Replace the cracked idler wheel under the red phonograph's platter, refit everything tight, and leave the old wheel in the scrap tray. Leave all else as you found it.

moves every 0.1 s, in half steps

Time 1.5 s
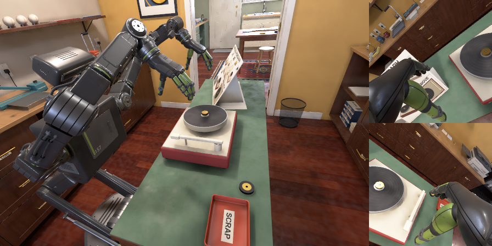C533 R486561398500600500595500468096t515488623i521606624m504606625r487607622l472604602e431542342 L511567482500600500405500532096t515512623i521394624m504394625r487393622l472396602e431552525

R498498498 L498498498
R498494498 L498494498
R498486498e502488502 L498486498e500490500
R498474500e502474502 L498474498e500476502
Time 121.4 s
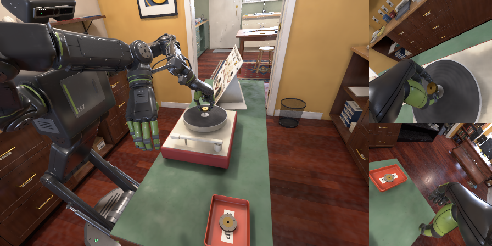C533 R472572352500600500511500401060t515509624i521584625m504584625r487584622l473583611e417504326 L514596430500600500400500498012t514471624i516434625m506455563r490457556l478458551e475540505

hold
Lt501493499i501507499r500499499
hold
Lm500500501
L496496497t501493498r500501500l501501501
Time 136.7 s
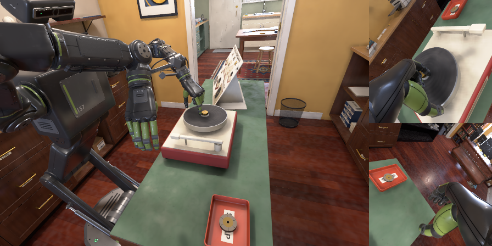C533 R472572352500600500511500401060t515509624i521584625m504584625r487584622l473583611e417504326 L501601440500600500434500575052t515500624i516411626m506456574r490460566l479461559e458548529

L520500514i499501500
L527500509i499495499
L527498507i498491499
L528498503i497486498
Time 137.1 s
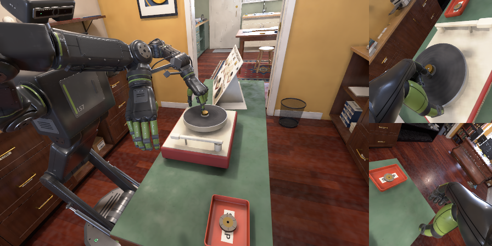C533 R472572353500600500511500401060t515509624i521584625m504584625r487584622l473583611e417504326 L507601443500600500434500575049t515501624i516417626m506456574r490460566l479461559e457549530

L525498495i498483498
L517500483i499483497
L506498477i500486498
L490496480i501497499
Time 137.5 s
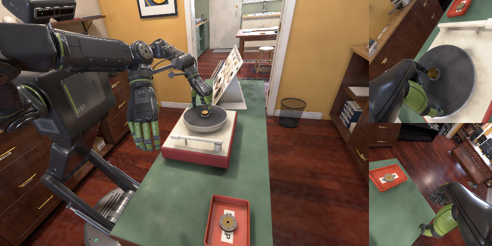C533 R473572352500600500511500401060t515509624i521584625m504584625r487584622l473583611e417504326 L510601440500600500434500575058t515501624i514398624m506456574r490460566l479461559e460549527

L478496486i501504501
L474496489i501507501
L473496491i501508502
L469496494i502511503
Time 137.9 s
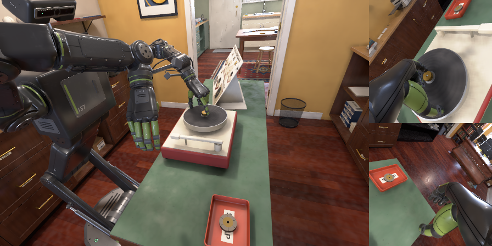C533 R473572352500600500511500401060t515509624i521584625m504584625r487584622l473583611e417504326 L506601437500600500434500575059t515501624i514396623m506456574r490460566l479461559e460549526

L467496502i502514503
L471498513i502516503
L484500521i500516503
L504500521
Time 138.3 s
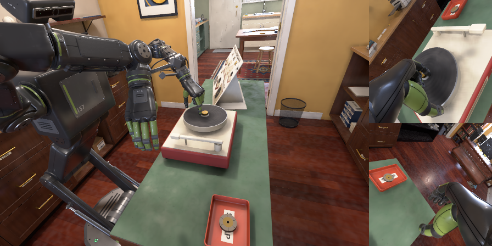C533 R472572352500600500511500401060t515509624i521584625m504584625r487584622l473583611e417504326 L501601440500600500434500575051t515500624i516412626m506456574r490460566l479461559e458549529

L520500514i499499500
L525500509i499494499
L523498506i498490498
L528498505i497486498
